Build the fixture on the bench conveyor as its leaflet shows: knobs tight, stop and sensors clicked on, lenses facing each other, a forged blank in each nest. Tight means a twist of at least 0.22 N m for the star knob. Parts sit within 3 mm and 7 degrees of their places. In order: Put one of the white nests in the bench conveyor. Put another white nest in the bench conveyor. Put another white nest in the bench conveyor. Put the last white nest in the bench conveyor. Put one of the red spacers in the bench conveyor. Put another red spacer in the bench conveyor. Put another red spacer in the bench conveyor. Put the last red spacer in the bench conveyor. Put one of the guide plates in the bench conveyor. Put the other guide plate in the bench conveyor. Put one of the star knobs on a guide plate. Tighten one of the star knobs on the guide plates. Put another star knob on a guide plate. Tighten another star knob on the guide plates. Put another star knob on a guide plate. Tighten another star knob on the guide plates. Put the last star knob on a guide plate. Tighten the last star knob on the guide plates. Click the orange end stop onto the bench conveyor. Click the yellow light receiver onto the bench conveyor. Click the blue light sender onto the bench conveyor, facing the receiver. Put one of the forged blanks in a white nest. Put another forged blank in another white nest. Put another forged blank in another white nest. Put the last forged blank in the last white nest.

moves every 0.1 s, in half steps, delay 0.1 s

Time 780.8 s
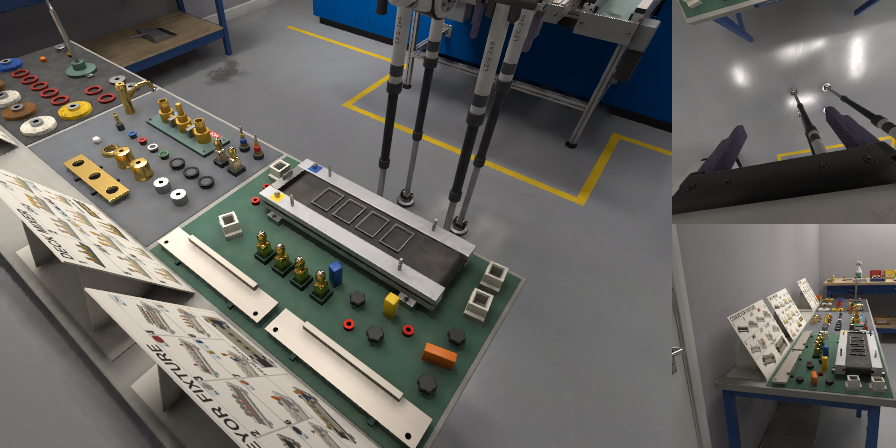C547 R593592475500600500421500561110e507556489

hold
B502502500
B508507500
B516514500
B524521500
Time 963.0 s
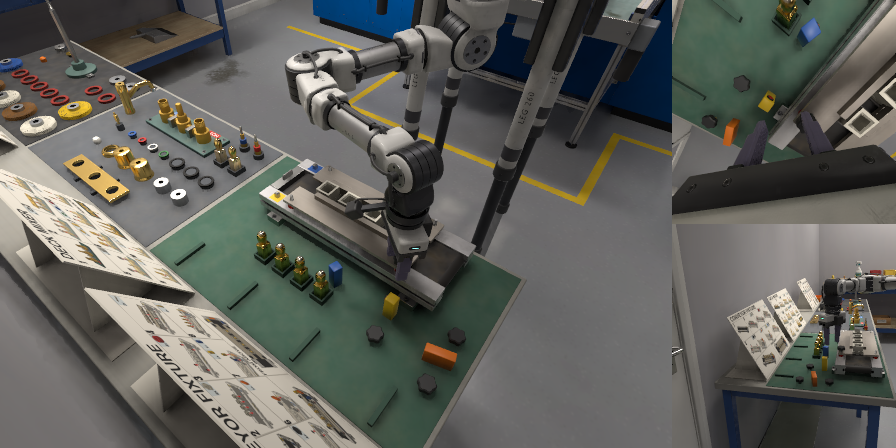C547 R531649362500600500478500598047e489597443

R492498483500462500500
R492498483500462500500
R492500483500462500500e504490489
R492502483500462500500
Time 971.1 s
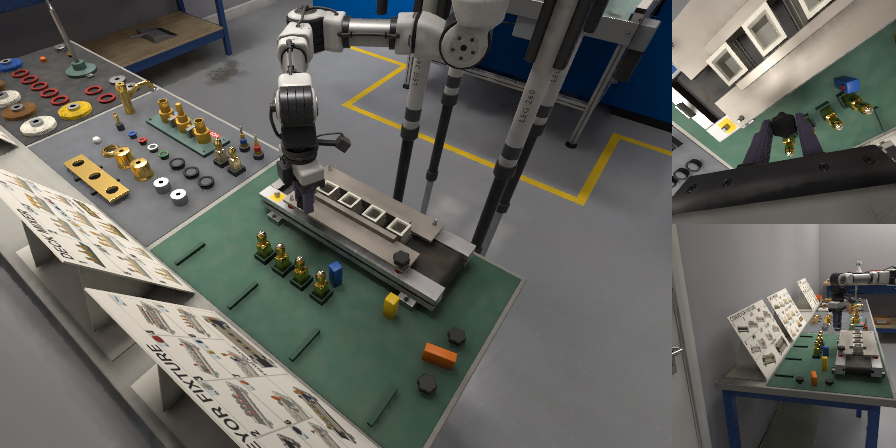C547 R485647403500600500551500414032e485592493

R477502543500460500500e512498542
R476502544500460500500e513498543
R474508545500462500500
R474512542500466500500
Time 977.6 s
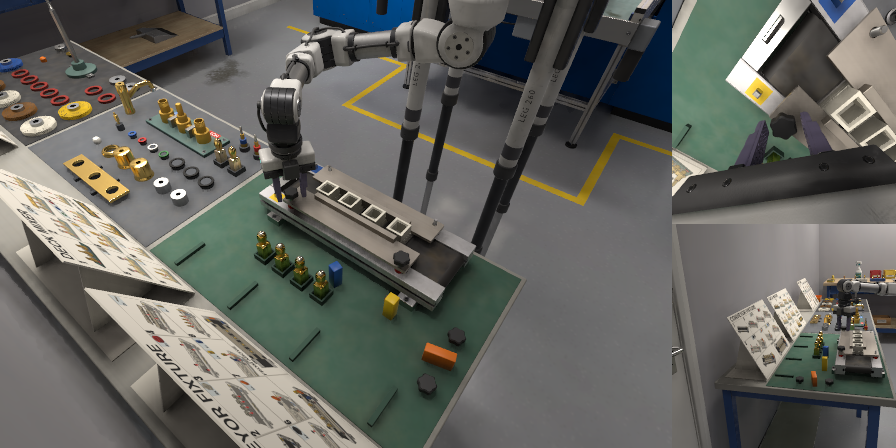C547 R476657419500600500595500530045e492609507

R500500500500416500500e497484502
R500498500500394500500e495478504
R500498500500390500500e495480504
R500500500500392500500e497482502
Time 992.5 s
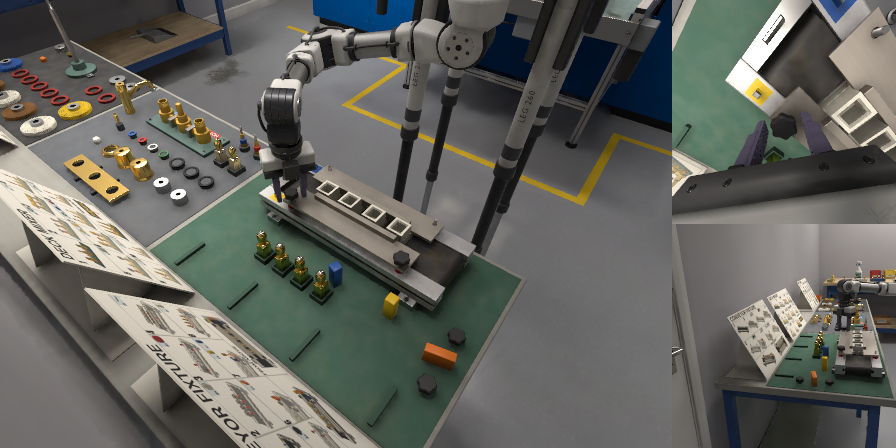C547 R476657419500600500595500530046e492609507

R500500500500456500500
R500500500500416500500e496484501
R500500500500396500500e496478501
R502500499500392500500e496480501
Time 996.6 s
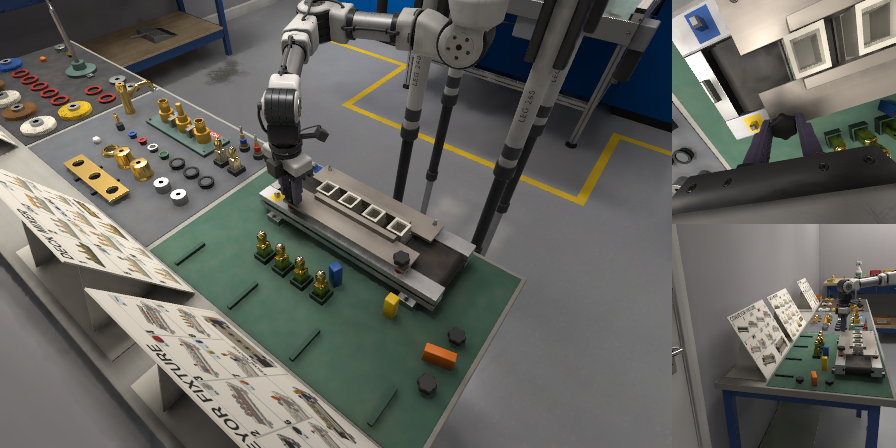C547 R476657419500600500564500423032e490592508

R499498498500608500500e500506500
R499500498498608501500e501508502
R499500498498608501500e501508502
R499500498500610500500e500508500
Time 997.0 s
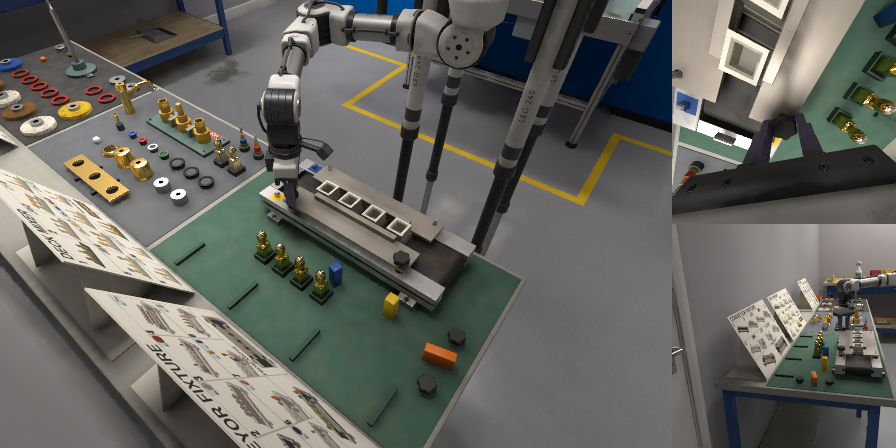C547 R476657419500600500491500400032e490593508

R499500498500610500500e500510500
R499500498498608501500e501510502
R499500498498608501500e502510503
R499500498500610500500e501510502
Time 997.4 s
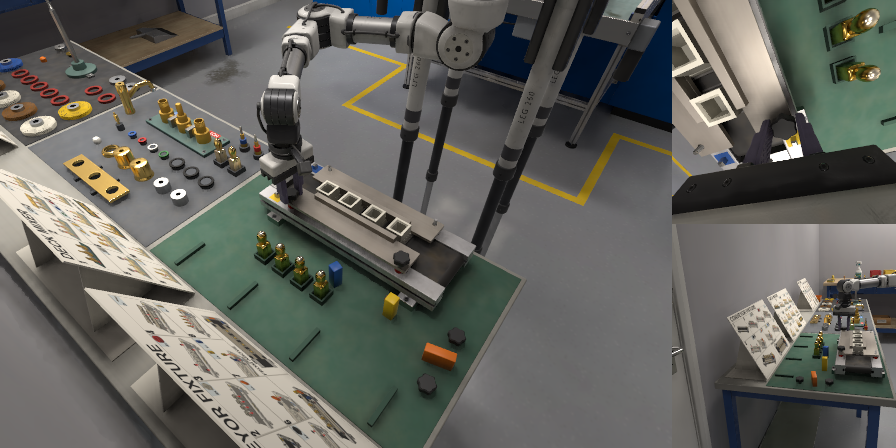C547 R477657419500600500422500437032e490595508

R499500498500610500500e501510502
R499500498500608500500e501512502
R499500498500608500500e502512499
R499500498500610500500e502512499
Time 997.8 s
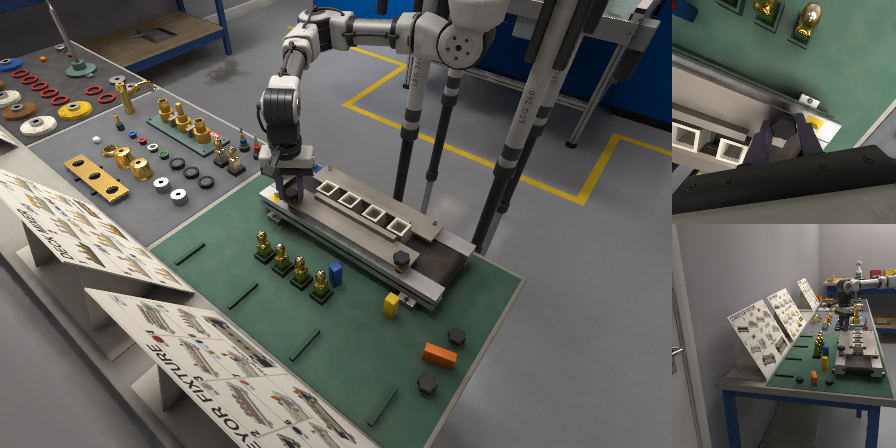C547 R477657419500600500401500513032e490597508

R500500500501610502500e502512499
R500500500501608502500e500514497
R500500500500608500500e502514499
R500500500500610500500e502514499
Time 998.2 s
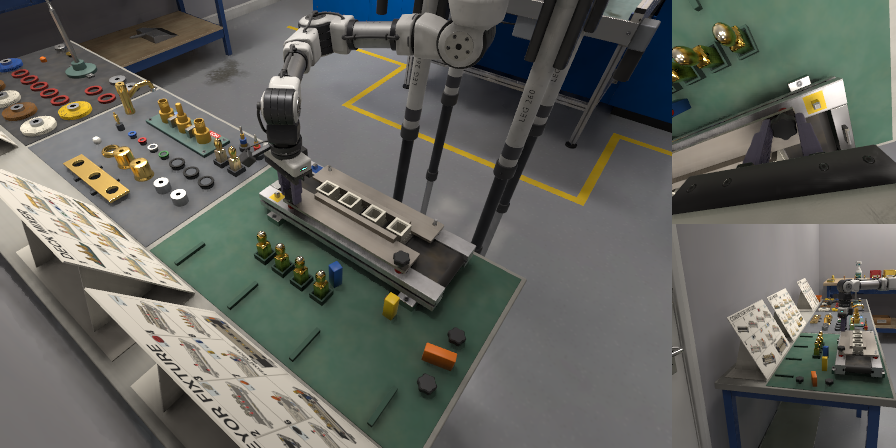C547 R476657419500600500449500586032e491601508

R500500500500610500500e502514499
R500500500500608500500e502516499
R500500500500608500500e502516496
R502500499500610500500e502516496
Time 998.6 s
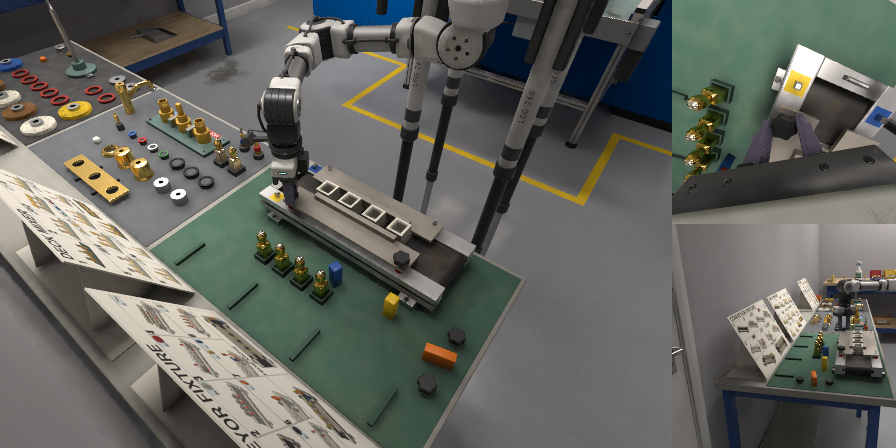C547 R476657419500600500517500599032e491604508

R502500499500610500500e502518496
R502500499500608500500e502520496
R502500499500602500500e504518495
R502500499500564500500
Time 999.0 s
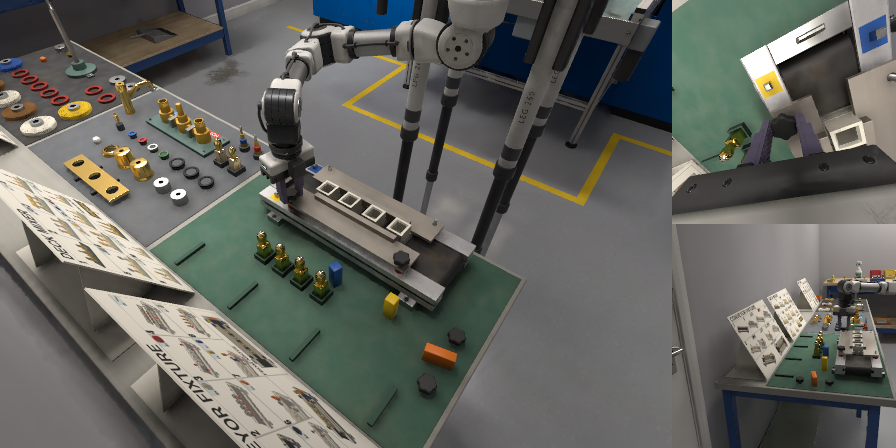C547 R476657419500600500583500556032e492607508

R502500499500524500500
hold
hold
R502500499500498500515
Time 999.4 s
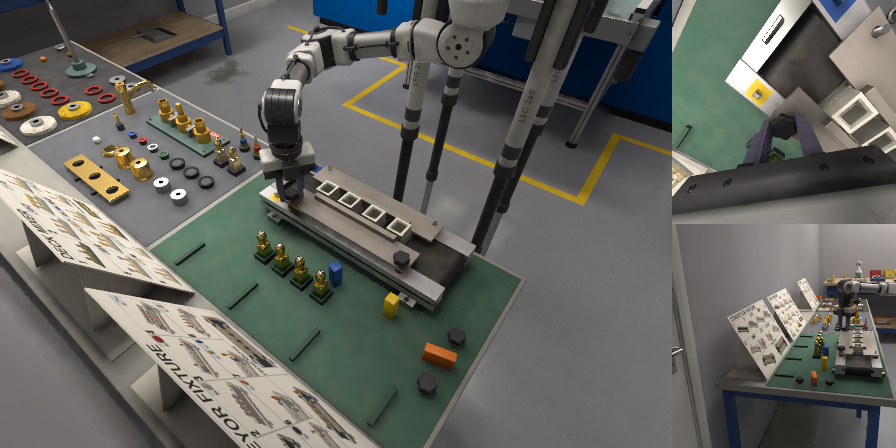C547 R476657419500600500596500530032e492609507

R502500499500498500513
hold
hold
R500500500500492500500
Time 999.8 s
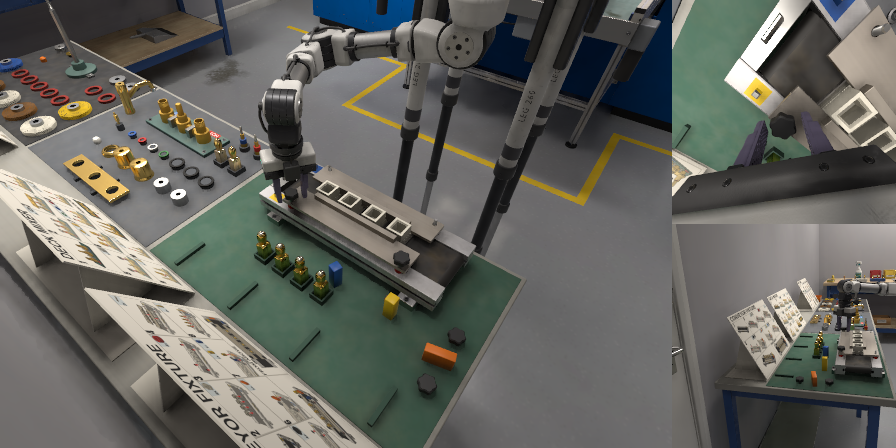C547 R476657419500600500595500530045e492609507

R500500500500456500500
R500500500500414500500e496482501
R498500501500394500500e494476502
R498500501502392499500e497480502
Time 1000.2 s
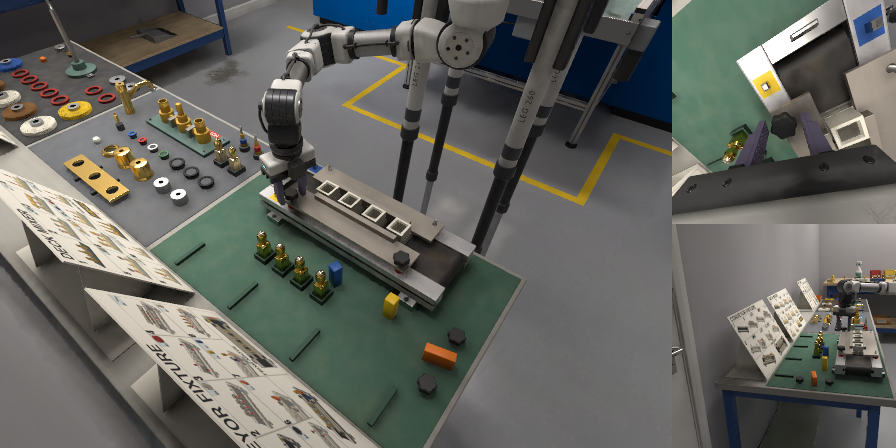C547 R476657419500600500575500567045e492607507

R500500500500392500500e498482501
R500500500500392500500e498482501
R500502500500392500500e497486502
R500500500500390500500e497484500
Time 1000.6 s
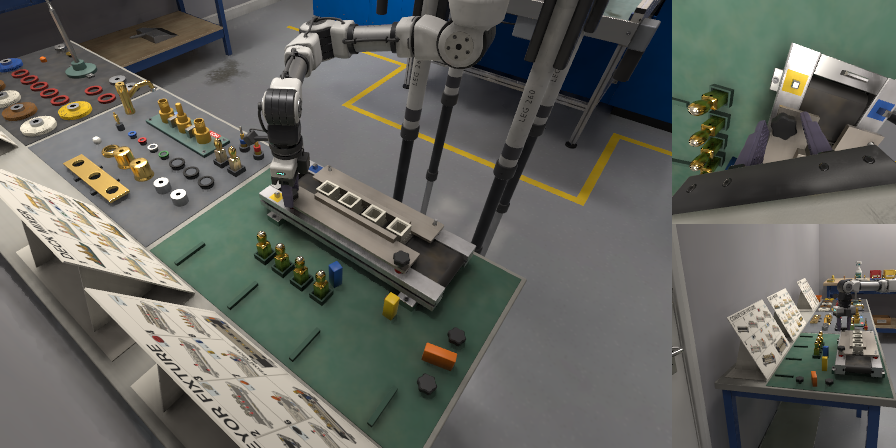C547 R476657419500600500504500600045e491603508

R500500500500390500500e497486500
R500498500500392500500e497484500
R500500500500392500500e498486501
R499500498500390500500e499486498
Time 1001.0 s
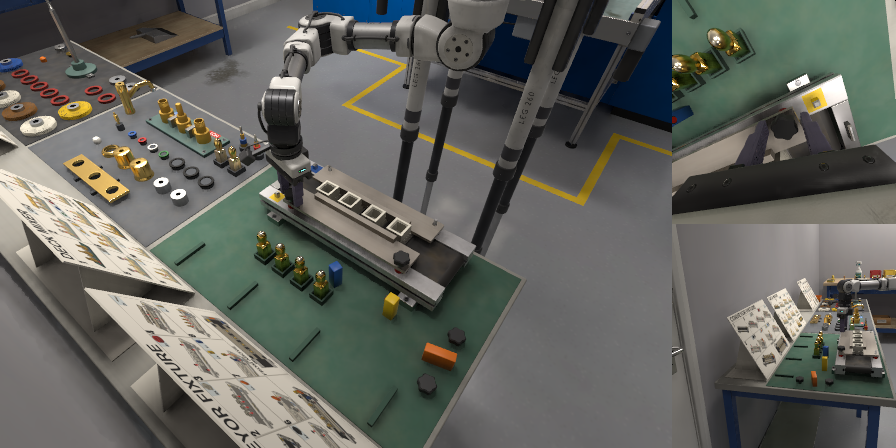C547 R477657418500600500431500572045e491600508

R500500500500390500500e499488498
R500500500500392500500e498488497
R498500501500392500500e498488501
R500500500500392500500e499488498
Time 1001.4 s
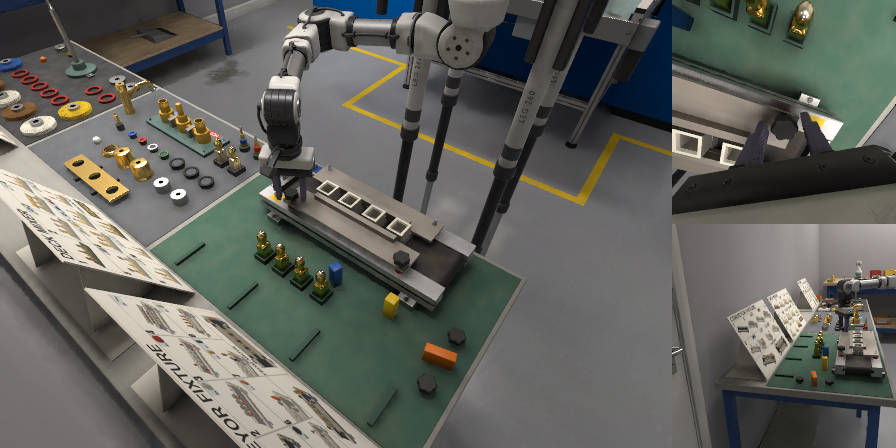C547 R476657418500600500400500500045e490597508

R501498502500392500500e499488498
R500498500500390500500e499490498
R500500500500390500500e499492498
R500500500500392500500e499490498
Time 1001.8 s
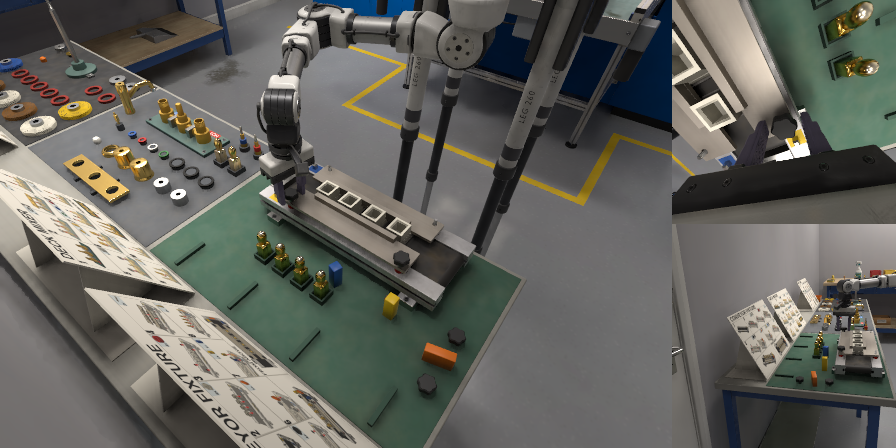C547 R477657419500600500431500428045e490595508

R500502500500392500500e499492498
R500500500498392501500e500492500
R500500500498392501500e500492500
R501498502500390500500e500492500
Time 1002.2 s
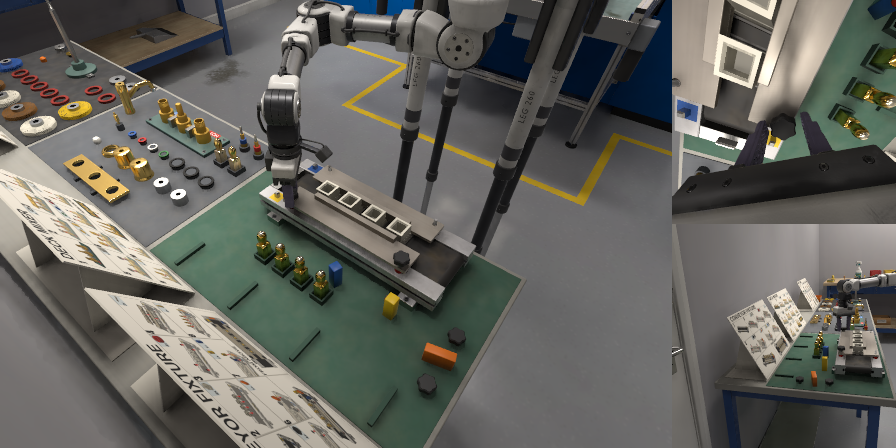C547 R476657419500600500504500400045e490593508

R500500500500390500500e500494500
R500500500500398500500e500496500
R500502500500436500500e500498500
hold
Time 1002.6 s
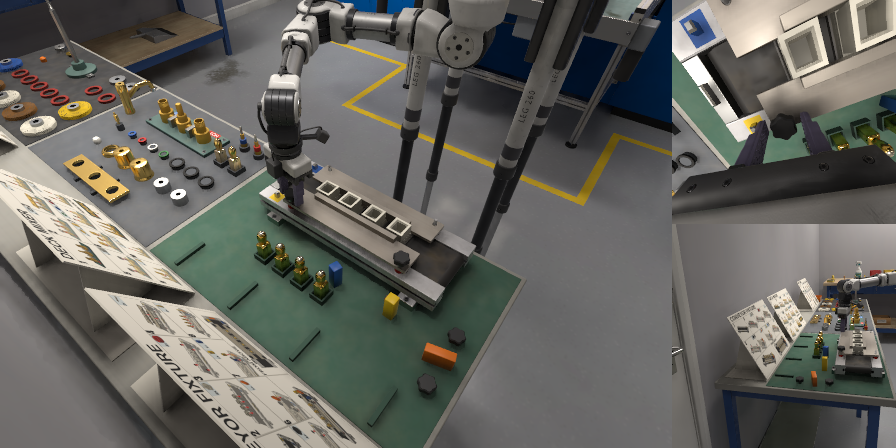C547 R476657419500600500571500430045e490592508

R500500500
R500500500500500500493
hold
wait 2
R500500500500500500493
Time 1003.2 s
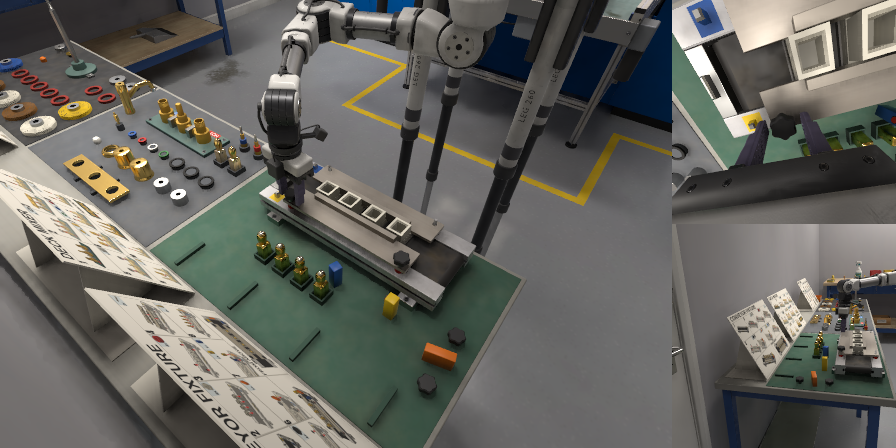C547 R476657419500600500574500433039e490591508

hold
R502500499500500500493
hold
R500500500500508500493
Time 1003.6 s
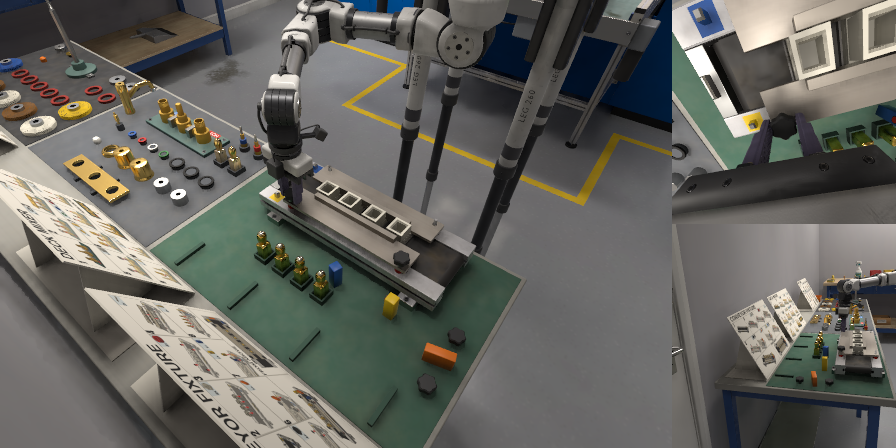C547 R476657419500600500574500433033e490591508

R500500500500544500500
R500500500500582500500e500504500
R500500500500600500500e500504500
R502500499500604500500e500506500
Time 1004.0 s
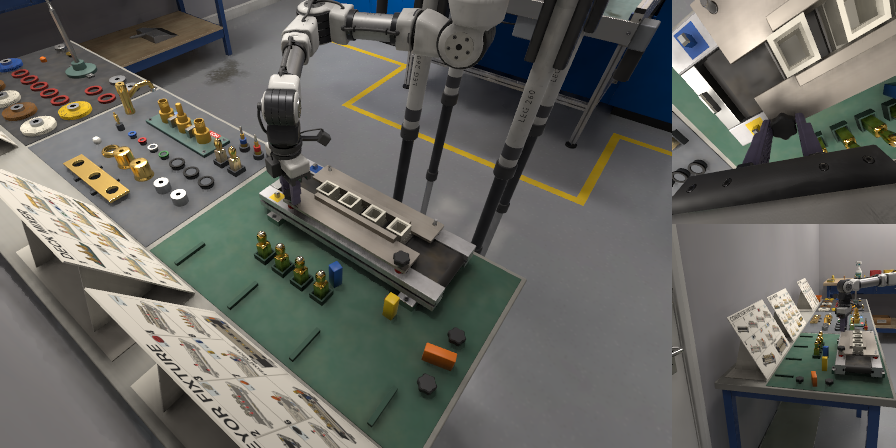C547 R476657419500600500550500413032e490592508

R500500500500604500500e501510502
R500500500500604500500e501510502
R500500500500606500500e500506500
R500500500500606500500e500506500
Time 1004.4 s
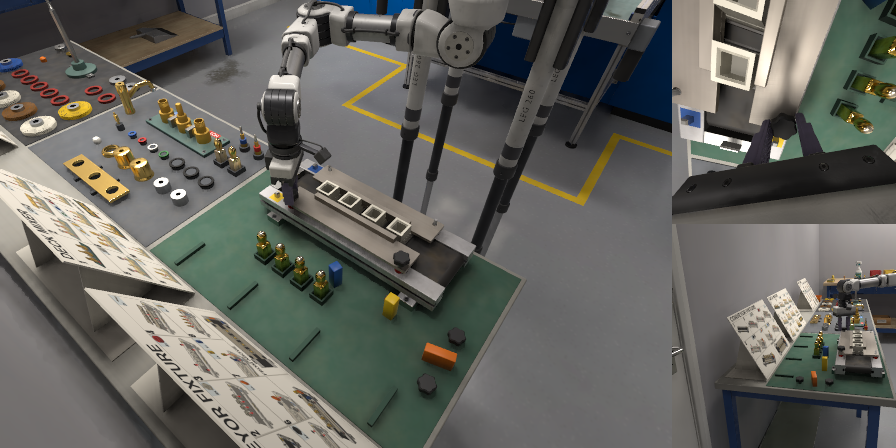C547 R476657419500600500476500403032e490594508

R502500499500604500500e501508502
R502500499500604500500e501510502
R500500500500606500500e501510502
R500500500500606500500e501510502
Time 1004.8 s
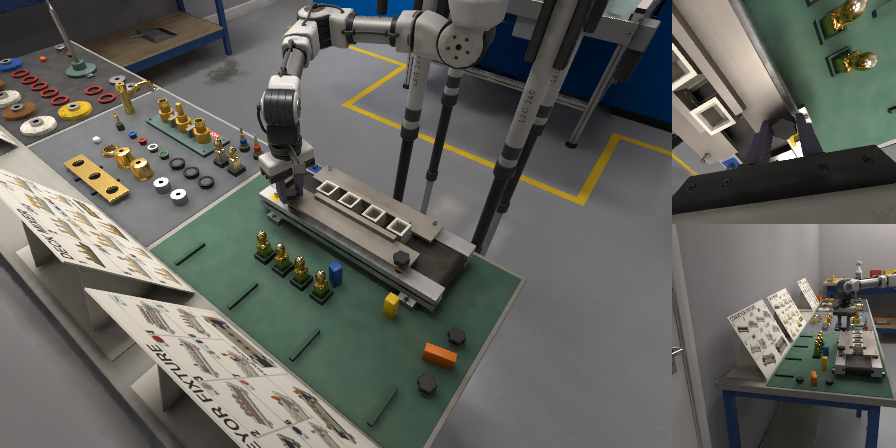C547 R477657419500600500415500448032e490595508

R499500498500604500500e501510502
R500500497500604500500e500512497
R500500497500606500500e500512497
R500500497500606500500e502512499
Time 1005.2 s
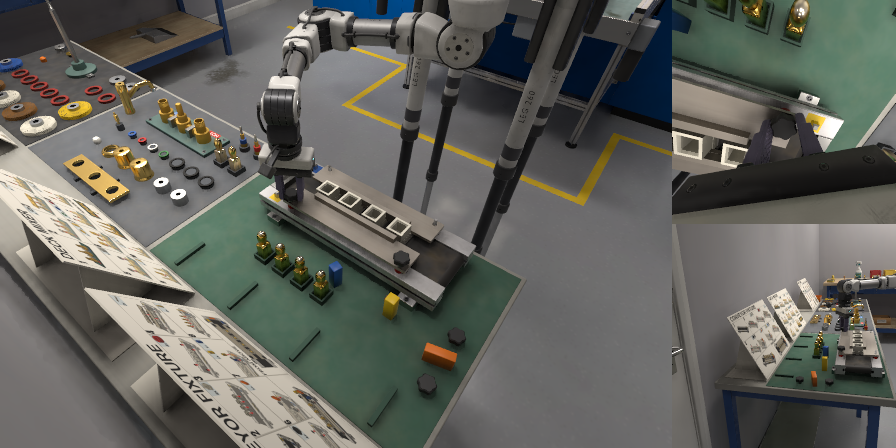C547 R477657419500600500403500523032e490598508

R499500498500604500500e502512499
R499500498500598500500e500512497
R499500498500562500500
hold
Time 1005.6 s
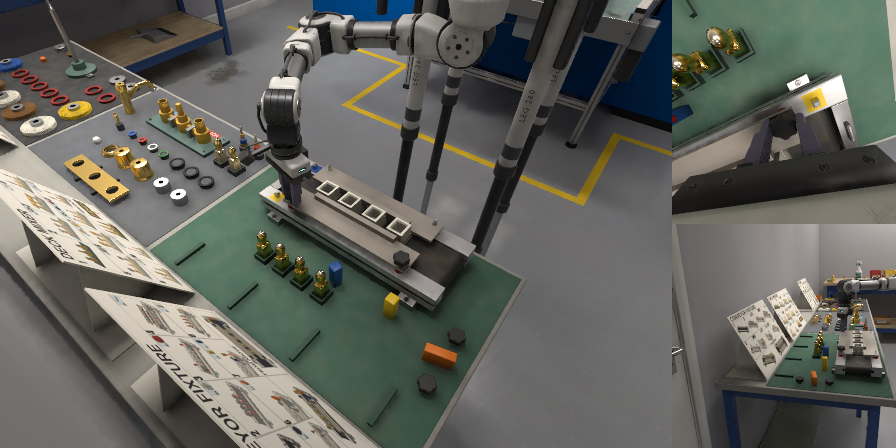C547 R476657419500600500445500583032e491600508

R499500498500504500500
hold
hold
R499500498501522502500
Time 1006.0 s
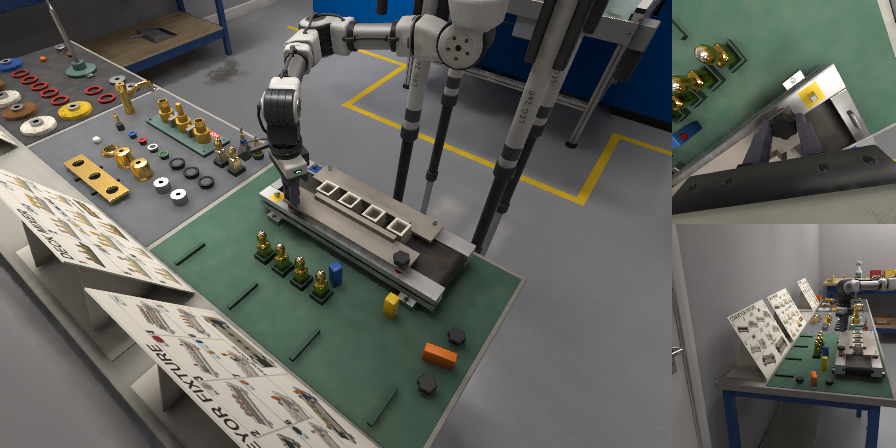C547 R476657419500600500454500589032e491601508

R500500497501544502500
R500500497501552502500
R499500498500554500500e499502496
R499500498500554500500
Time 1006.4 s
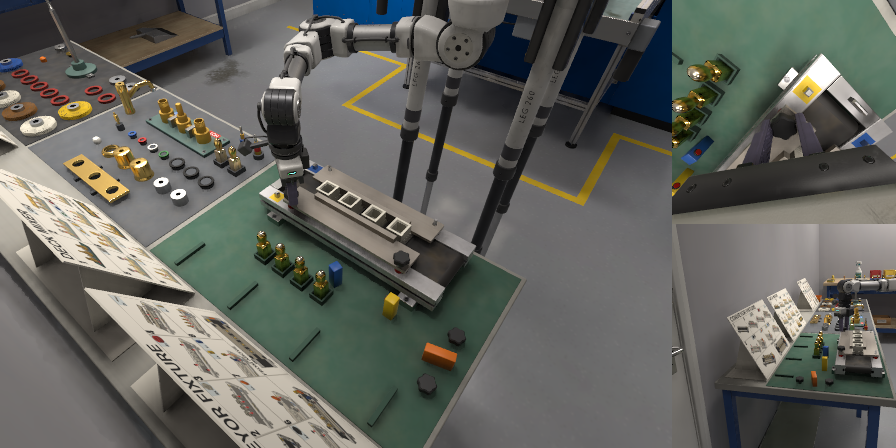C547 R476657419500600500478500598032e491603508

R499500498500550500500
R499500498500532500500
hold
hold
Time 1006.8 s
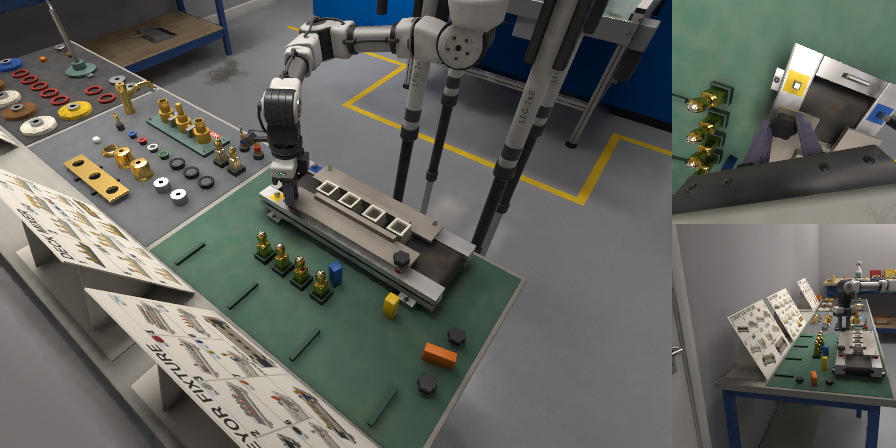C547 R476657419500600500512500599032e491604508

R500500497500524500500
R500500497500546500500
R500500497500554500500e499502496
R500498497500556500500
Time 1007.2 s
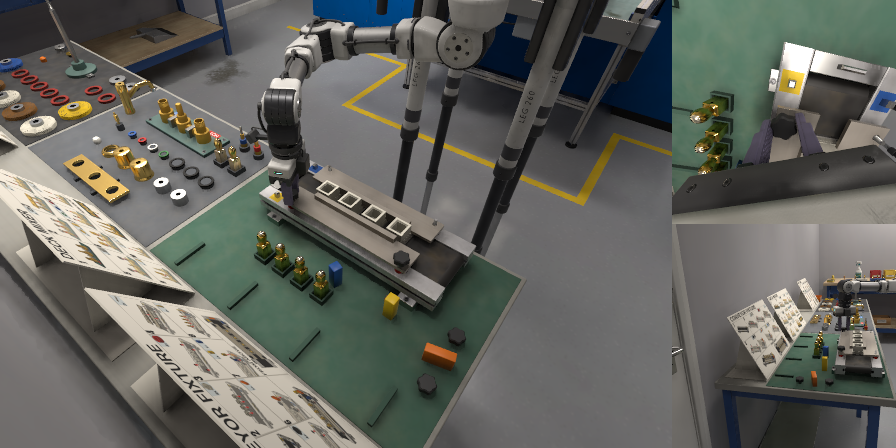C547 R476657419500600500528500596032e491605508

R502500499500556500500
R502500499500554500500
R499500498500536500500
hold
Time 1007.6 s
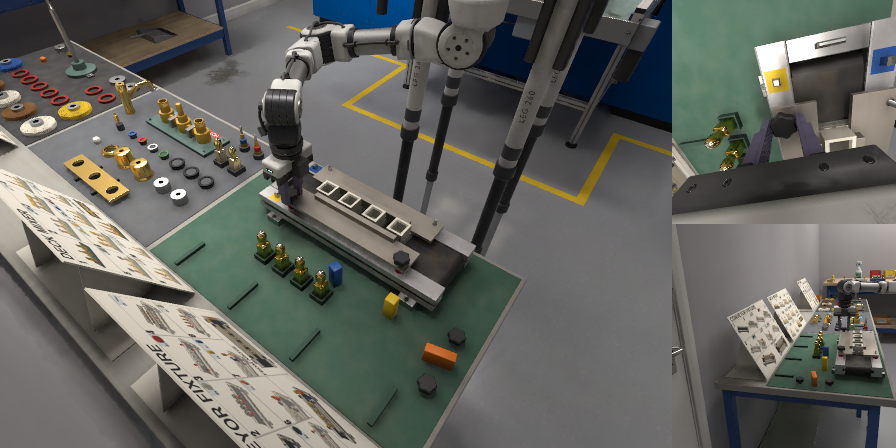C547 R477657418500600500563500578033e492606508

hold
R498500501500502500490
R498500501500504500500
R498500501500514500500
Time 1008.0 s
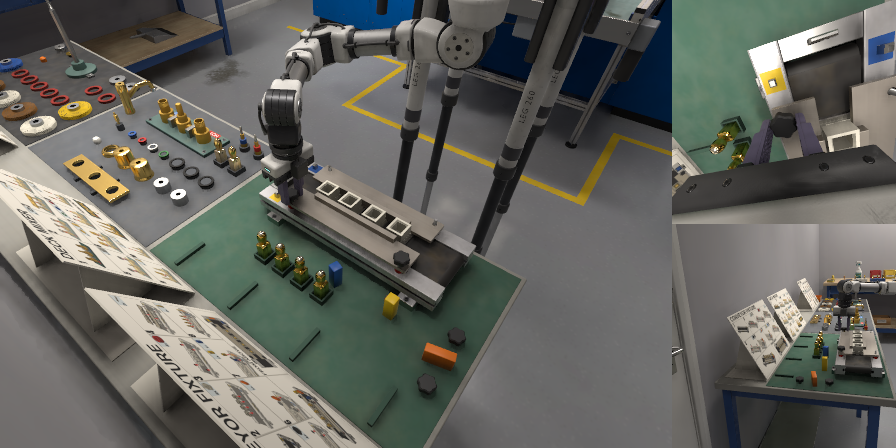C547 R477657418500600500567500574032e492607507

R498500501500524500500e500498500
R498500501500530500500
R497500500500530500500
R499500498500520500500
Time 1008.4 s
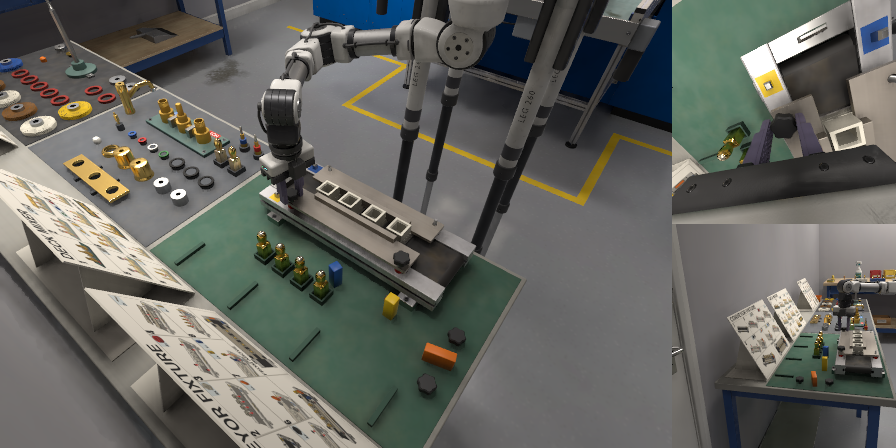C547 R476657419500600500577500563032e492607508

hold
hold
R499500498500504500516
hold
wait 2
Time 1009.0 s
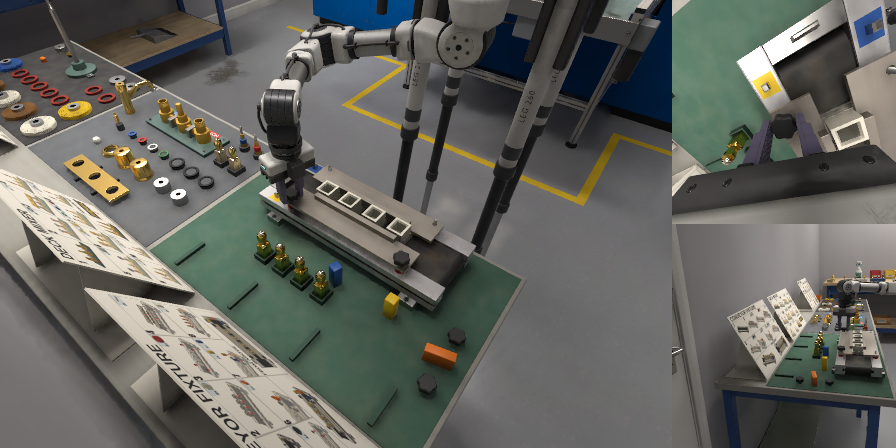C547 R476657419500600500581500559032e492607507

hold
hold
hold
hold
R501488502500492500500
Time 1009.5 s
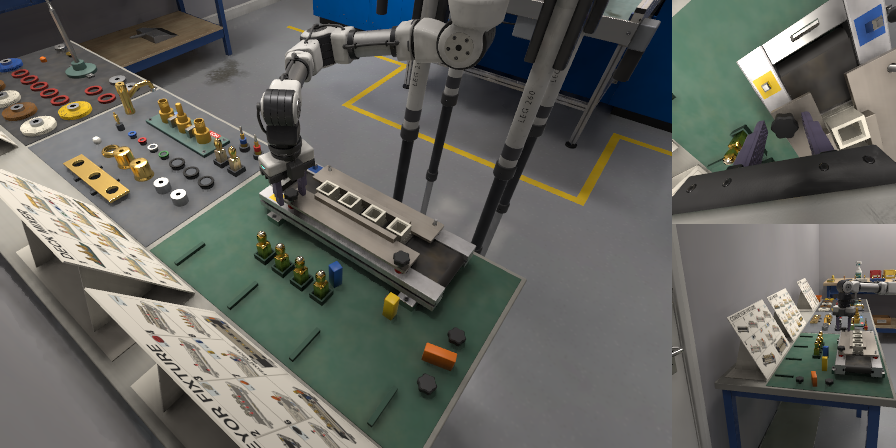C547 R476657418500600500581500558048e492607507

R503474500500484500500
R505466494500474500500
R511464484500466500500
R520474470500462500500e486478475
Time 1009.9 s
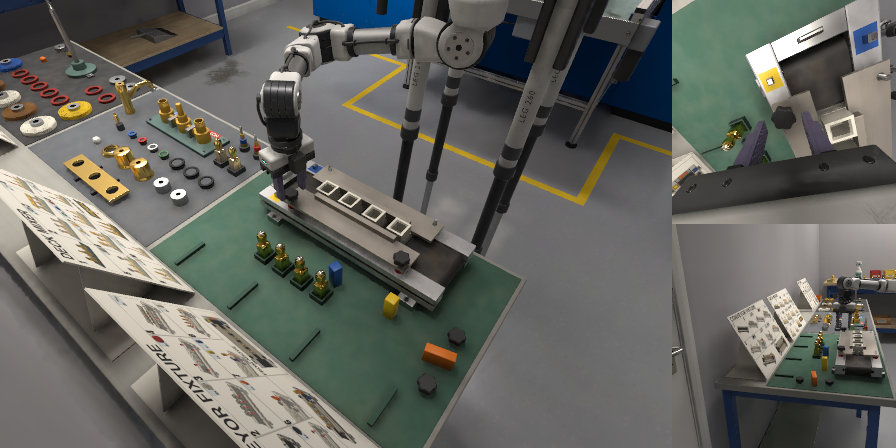C547 R477652418500600500572500569048e491605507

R527488457500462500500e484482462
R529494453500462500500
R531494451500464500500
R532496453500464500500
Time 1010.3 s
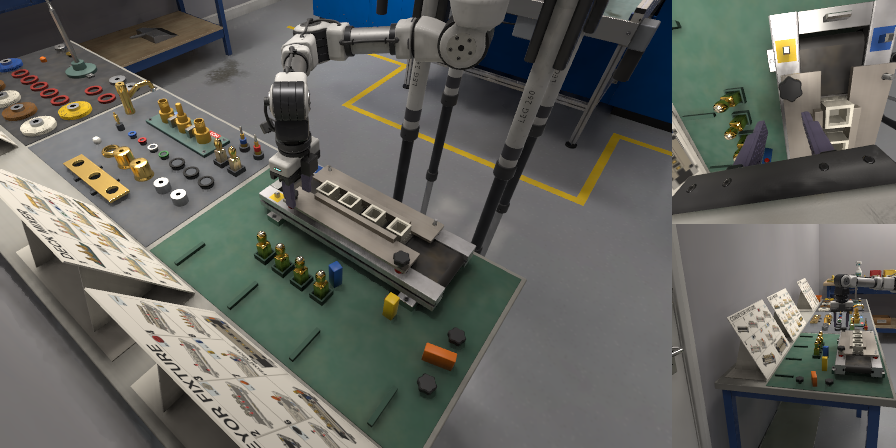C547 R483649409500600500550500587048e488602500

R530496454500462500500
R529496453500462500500
R529494453500464500500
R531494451500464500500e491488452
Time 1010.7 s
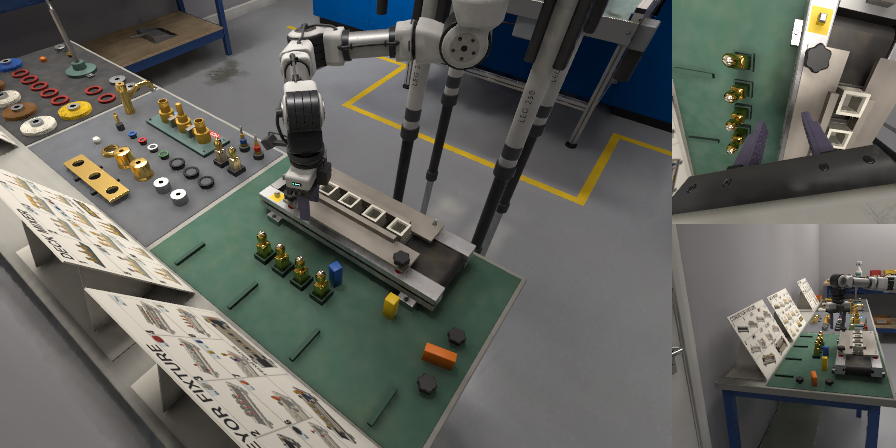C547 R489648398500600500524499597048e485601489

R534496452500462500500e492488450
R536500448500462500500e495494444
R538502444499464498500e498496441
R538504441499464498500
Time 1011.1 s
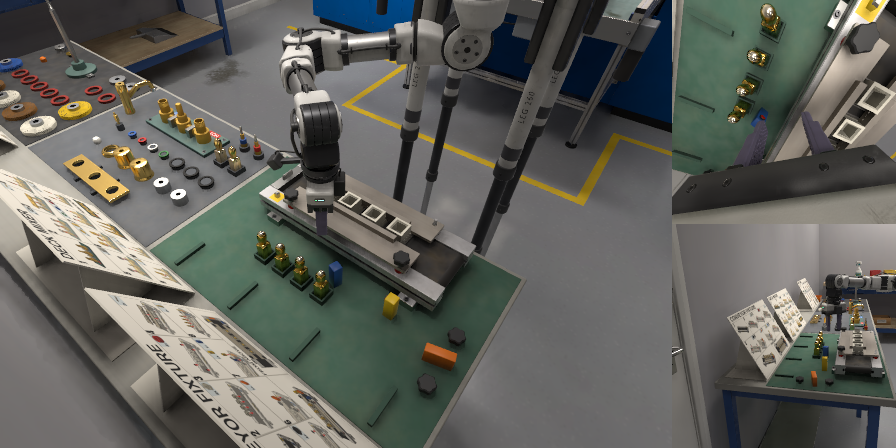C547 R496648388500600501497499600048e484599478

R538504441498462501500
R539506443498462501500
R539506443500464500500
R539506443500464500500e509494436
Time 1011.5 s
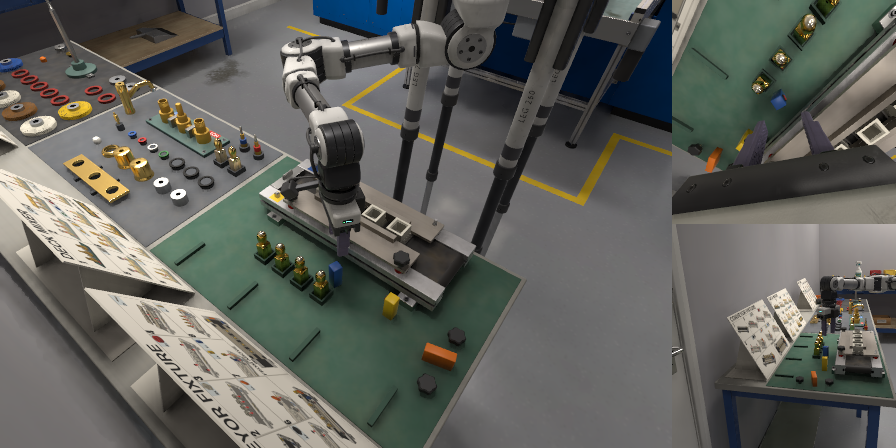C547 R506649373500600500466500594048e485599461

R539504443500464500500e512492436
R539504443500462500500e514496439
R539506443497462500500e517498439
R538508444497464500500e518498441
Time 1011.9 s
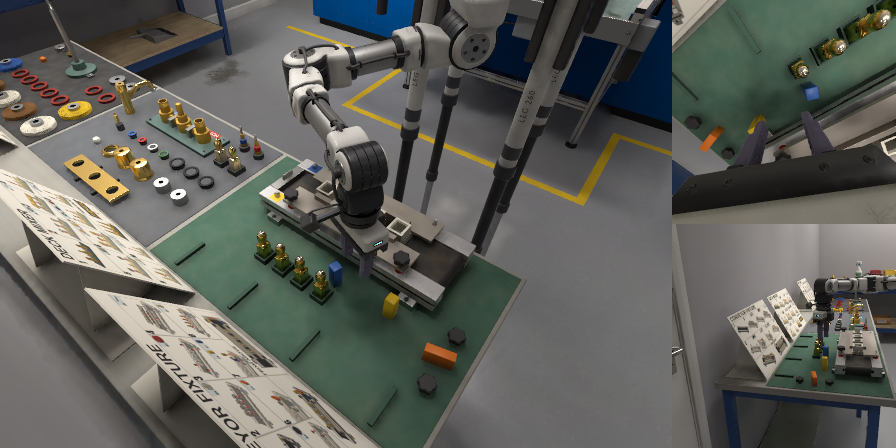C547 R513650363500600501444499583048e487598450

R534506446500464500500
R536504445500462500500
R539502443500462500500
R539504443500464500500
